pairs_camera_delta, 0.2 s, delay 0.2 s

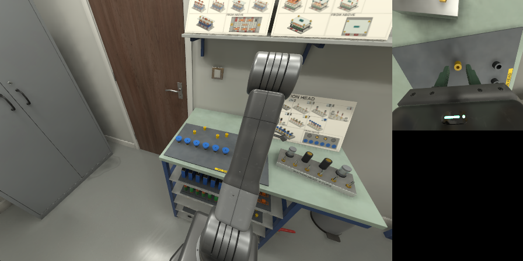R 342 122 810, 0 78 63, -40 58 -71, 40. Base. Camera 1533, 0 -78 -63

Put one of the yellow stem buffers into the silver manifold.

position x=+0 y=+18 z=+14 | base forward=+0 left=+0 turn_left=+0.0
